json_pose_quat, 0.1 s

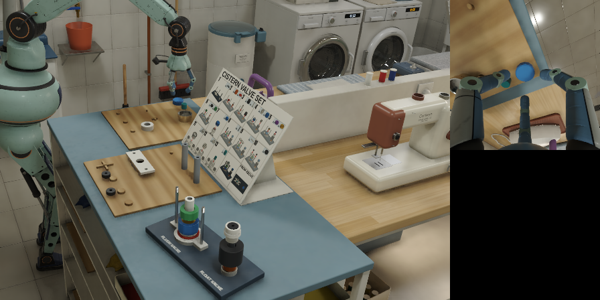R 509 -320 71, 0 0 -100, 78 63 0, 57, tips 0 -37 146, 32 18 147, -32 18 146. Base. Camera -144 -2216 902, 37 80 -48, 92 -39 6
{"arm": {"position": [0.509, -0.320, 0.071], "rotation": [0.000, -0.430, -0.903, -0.001], "gripper": 0.057, "thumb": [0.000, -0.037, 0.146], "index": [0.032, 0.018, 0.147], "middle": [-0.032, 0.018, 0.146]}, "base": [0.000, 0.000, 0.000]}

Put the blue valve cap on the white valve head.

{"arm": {"position": [0.509, -0.321, 0.066], "gripper": 0.058, "index": [0.031, 0.018, 0.146]}}
